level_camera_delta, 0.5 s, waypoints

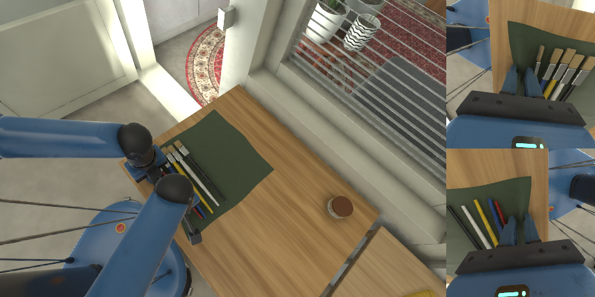R -54 665 114, 0 100 0, -76 0 -65, 19. L -148 665 222, 0 100 0, 76 0 65, 20. Base. Camera 679, 9 90 43, 100 -9 0

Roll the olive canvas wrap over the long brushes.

R500501500500502500491 L500502500501499500494 B500500500
